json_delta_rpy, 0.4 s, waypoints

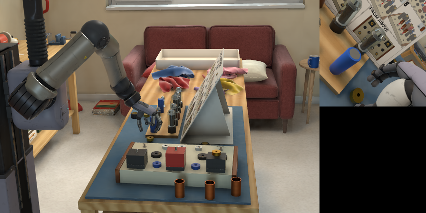R 387 149 56, 0 0 -100, 100 0 0, 42, tips 12 12 104, 20 66 105, 6 66 105, -9 33 55. Base. Camera 664 -1568 718, -13 94 -31, 99 13 -3

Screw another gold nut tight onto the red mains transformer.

{"arm": {"position": {"x": 3.3, "y": -4.1, "z": -32.6}, "rotation": {"roll": -0.5, "pitch": 0.1, "yaw": 0.0}, "thumb": {"thumb_x": 0.2, "thumb_y": 0.1, "thumb_z": 0.0}, "index": {"index_x": 0.0, "index_y": 0.8, "index_z": 0.0}, "ring": {"ring_x": 0.0, "ring_y": 0.0, "ring_z": 0.1}}}
